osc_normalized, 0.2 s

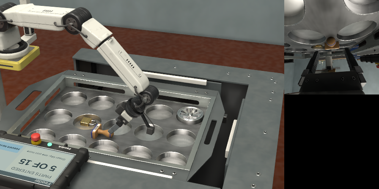R 557 -94 60, -66 -1 -75, 1 -100 0, 68. Camera 1084 -1403 1006, -27 82 -50, 95 30 -1

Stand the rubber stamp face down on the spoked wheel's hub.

[-0.066, 0.006, -0.130, -0.001, -0.037, 0.000, -0.99]
